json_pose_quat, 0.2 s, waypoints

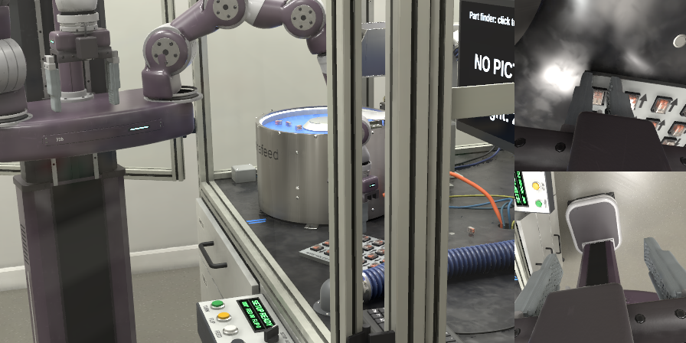R 337 -93 402, 0 0 -100, 0 -100 0, 94. L 282 520 29, 0 0 -100, 97 22 -1, 19. Base. Camera 1789 -535 673, -85 46 -27, 48 88 -4
{"right": {"position": [0.337, -0.093, 0.402], "rotation": [0.001, 1.000, 0.000, -0.001], "gripper": 0.094}, "left": {"position": [0.282, 0.520, 0.029], "rotation": [0.000, -0.623, -0.782, 0.003], "gripper": 0.019}, "base": [0.000, 0.000, 0.000]}

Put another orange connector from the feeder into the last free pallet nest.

{"right": {"rotation": [0.000, 1.000, 0.000, 0.000]}, "left": {"position": [0.283, 0.520, 0.034], "rotation": [0.001, -0.623, -0.782, 0.002]}}
